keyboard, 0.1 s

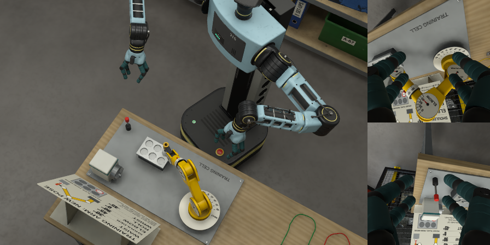R -163 1806 1096, -12 91 -40, 95 0 -30, 42, tips 19 -29 131, 19 29 131, -19 29 131, -19 -29 131. L 218 1736 741, -26 95 -19, 56 -2 -83, 64, tips 19 40 131, 19 -40 131, -19 -40 131, -19 40 131. Camera 2837, 3 90 44, 100 -3 0

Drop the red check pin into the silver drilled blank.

L> d4 s4 i1 e2
